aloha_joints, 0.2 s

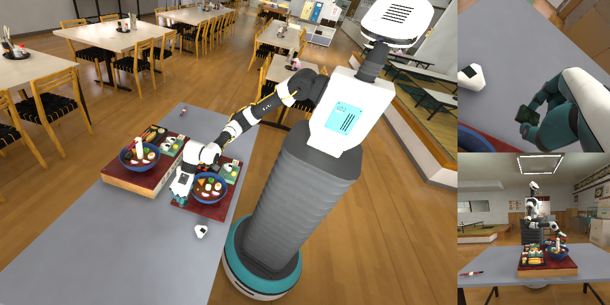R joints -5 38 100 42 -56 -9, 427 -396 860, 0 -1 -100, 97 23 0, 9, tips 16 30 124, 16 63 125, 7 45 63, -10 42 57, -22 41 51. Torso joints 439. Base. Camera 856 -74 1602, -71 -29 -64, -50 85 17
[-0.088, 0.662, 1.751, 0.741, -0.981, -0.150, 0.10, 0.016, 0.030, 0.124, 0.016, 0.063, 0.125, 0.007, 0.045, 0.063, -0.010, 0.042, 0.057, -0.022, 0.041, 0.051, 0.439, 0.000, 0.000, 0.000]

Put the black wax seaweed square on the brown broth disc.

[-0.119, 0.821, 1.753, 1.112, -0.996, -0.513, 0.00, 0.018, 0.046, 0.120, 0.018, 0.050, 0.120, 0.007, 0.045, 0.063, -0.011, 0.042, 0.056, -0.021, 0.041, 0.051, 0.439, 0.000, 0.000, 0.000]
